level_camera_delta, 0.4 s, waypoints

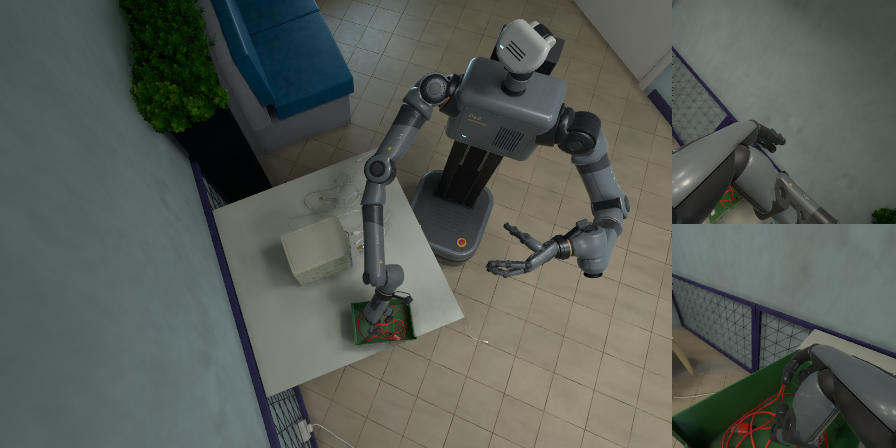R 45 1479 135, 25 89 -38, -82 -1 -57, 13, tips 17 26 107, 26 67 109, 6 44 75, -13 40 66. L 353 1061 301, -88 16 45, 46 -2 89, 96, tips 17 13 122, 29 -106 124, 6 -107 125, -18 -107 121. Camera 1585, -8 94 33, 100 8 0

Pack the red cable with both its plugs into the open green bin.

R499400530498501498501t500500500i499501501m500500500r500500499 L500500500
